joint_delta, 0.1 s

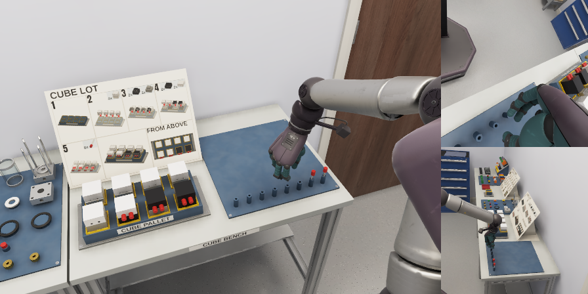R joints 31 32 32 90 4 67 -123, 520 -14 910, 24 -21 -95, -43 85 -30, 23, tips 15 28 124, 24 66 125, 6 66 125, -10 40 66, -21 39 60. Torso joints 586. Base. Camera -90 369 1602, 72 -22 -65, -31 -95 -2

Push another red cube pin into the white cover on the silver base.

R559596482370541650483501t500500500i500500500r500500499l500500500 B500500500
